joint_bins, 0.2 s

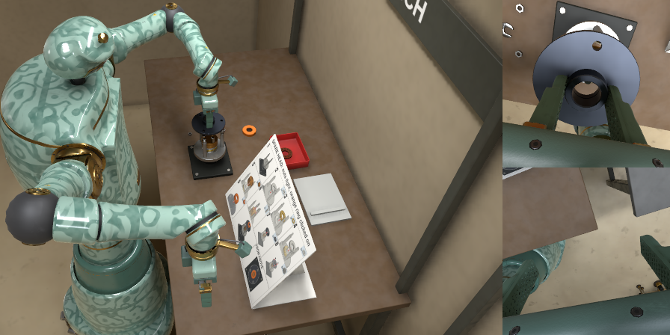R joints 12 129 -16 115 147 -82 33, 330 -465 319, 0 0 -100, 0 -100 0, 110. L joints 92 48 -90 124 123 -109 116, 378 184 200, -1 0 -100, 9 -100 0, 42. Torso joints 391. Base. Camera 322 -1011 1290, 12 66 -74, 99 -12 5

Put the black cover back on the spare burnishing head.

128 128 128 128 127 128 128 255 122 125 127 126 120 131 127 73 129 128 128 128
